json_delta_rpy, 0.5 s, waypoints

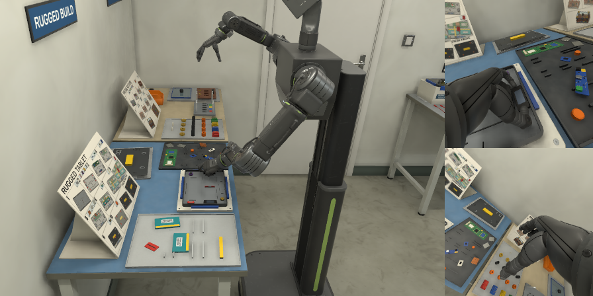R 394 -410 463, 0 0 -100, 100 0 0, 81, tips 13 -10 103, 18 89 104, 3 89 105, -11 90 102, -24 88 86. L 391 -121 19, 2 -50 -86, -100 -3 0, 30, tips 14 -12 91, 13 -70 91, 6 -38 52, -9 -36 47, -18 -35 43. Base. Camera 434 1302 875, -6 -89 -46, -100 5 3

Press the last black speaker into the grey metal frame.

{"right": {"position": {"x": 0.0, "y": 0.2, "z": 0.2}}, "left": {"position": {"x": -0.2, "y": -0.1, "z": 5.4}, "rotation": {"roll": 0.0, "pitch": 0.2, "yaw": 0.1}, "grip": 0.46, "thumb": {"thumb_x": 0.0, "thumb_y": 6.5, "thumb_z": 4.0}, "index": {"index_x": 0.0, "index_y": -3.8, "index_z": 4.9}, "middle": {"middle_x": 0.0, "middle_y": 1.0, "middle_z": 2.0}, "ring": {"ring_x": 0.0, "ring_y": 1.0, "ring_z": 1.0}, "little": {"little_x": 0.0, "little_y": 1.0, "little_z": 1.0}}}
